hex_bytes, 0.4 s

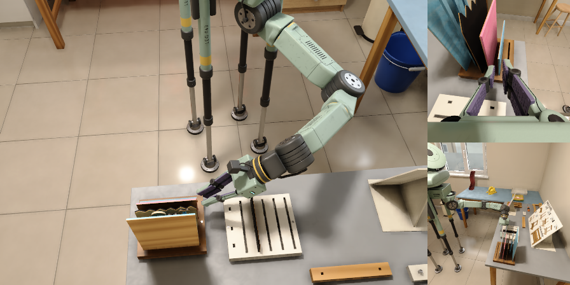R -27 833 432, -81 58 -13, -19 -4 98, 15. Base. Camera 924, -1 81 58, 100 1 0

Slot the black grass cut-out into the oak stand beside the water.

81789A71BAFA8345FDDFF800800800
